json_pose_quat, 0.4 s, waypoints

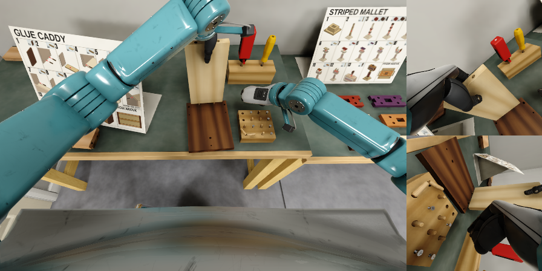R 533 -171 889, 60 -15 -79, 25 97 0, 0, tips 21 44 81, 18 48 125, 6 43 74. L 563 -11 1037, 4 -1 -100, -100 -8 -4, 11, tips 16 -37 122, 21 -63 125, 4 -64 124. Base. Head 0 62. Camera 119 0 1384, 47 0 -88, 0 -100 0
{"right": {"position": [0.533, -0.171, 0.889], "rotation": [0.323, 0.121, 0.938, -0.041], "gripper": 0.000, "thumb": [0.021, 0.044, 0.081], "index": [0.018, 0.048, 0.125], "middle": [0.006, 0.043, 0.074]}, "left": {"position": [0.563, -0.011, 1.037], "rotation": [0.011, -0.734, 0.679, -0.019], "gripper": 0.011, "thumb": [0.016, -0.037, 0.122], "index": [0.021, -0.063, 0.125], "middle": [0.004, -0.064, 0.124]}, "base": [0.000, 0.000, 0.000], "head": [-0.001, 1.081]}

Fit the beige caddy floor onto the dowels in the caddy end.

{"right": {"index": [0.017, 0.047, 0.124]}, "left": {"position": [0.563, -0.010, 1.026], "rotation": [0.010, -0.734, 0.679, -0.016], "gripper": 0.000, "thumb": [0.020, -0.073, 0.102], "index": [0.020, -0.034, 0.110], "middle": [0.005, -0.051, 0.119]}}
